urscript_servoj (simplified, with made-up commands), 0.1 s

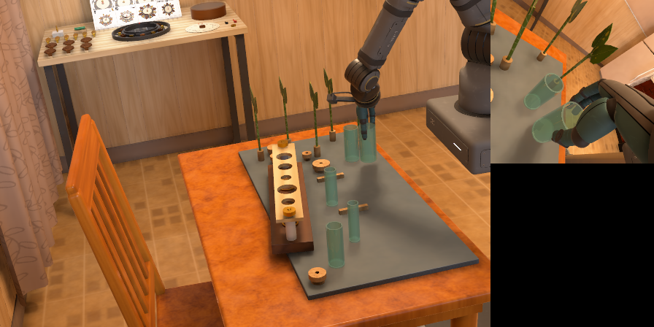R joints -30 27 -33 132 152 -44 -43, 325 -112 116, 0 0 -100, -42 -91 0, 37, tips 13 12 105, 18 62 105, 3 62 105. Torso joints 573. Base. Camera 752 1483 845, -6 -90 -43, -99 12 -11
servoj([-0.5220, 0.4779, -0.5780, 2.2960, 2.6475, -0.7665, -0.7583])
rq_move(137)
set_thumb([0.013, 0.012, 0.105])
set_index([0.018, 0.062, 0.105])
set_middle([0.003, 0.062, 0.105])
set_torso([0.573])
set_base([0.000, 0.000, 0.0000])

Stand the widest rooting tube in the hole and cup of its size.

servoj([-0.5135, 0.4688, -0.5691, 2.2957, 2.6394, -0.7758, -0.7545])
rq_move(183)
set_thumb([0.014, 0.027, 0.102])
set_index([0.017, 0.052, 0.103])
set_middle([0.003, 0.056, 0.103])
set_base([0.000, 0.000, -0.0001])
